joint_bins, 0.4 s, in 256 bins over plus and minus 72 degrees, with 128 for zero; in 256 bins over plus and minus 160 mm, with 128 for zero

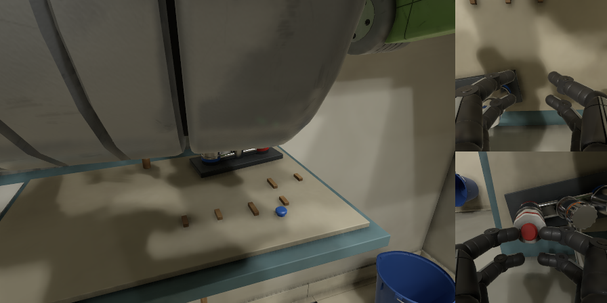R joints -14 36 30 37 133 129 57, 638 -58 126, -1 0 -100, 0 100 0, 21, tips 18 -20 131, 18 17 131, -18 15 130, -18 -16 130. L joints -5 -11 84 33 50 -135 -35, 525 157 139, 0 0 -100, 0 100 0, 42, tips 18 29 146, 18 -29 147, -18 -29 146, -18 29 147. Torso joints 792. Base. Camera -35 187 336, 89 -21 -41, -24 -97 -3

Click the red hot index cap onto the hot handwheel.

128 129 129 127 127 130 127 62 128 126 128 128 132 128 128 133 129 128 124 128 128 128 128 128 128 128 128 86 128 128 128 128 128 128 128 128 128 128 128 128 128 128 128 128
